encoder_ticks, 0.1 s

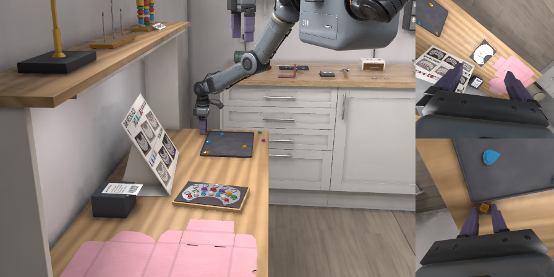R joints 11 30 62 37 -12 -68 -30, 244 -732 16, 0 0 -100, 43 90 0, 30. L joints 135 3 -100 113 -63 37 -155, 316 -57 539, 0 0 -100, 0 100 0, 94. Torso joints 616. Base. Camera 856 1317 709, -28 -90 -32, -95 30 -1
2169,2390,2750,2467,1916,1274,1712,30,3578,2087,905,3339,1329,2474,284,94,616,0,0,2048

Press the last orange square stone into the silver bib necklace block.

2169,2390,2750,2468,1915,1274,1712,2,3578,2087,905,3339,1329,2474,284,94,616,0,0,2048
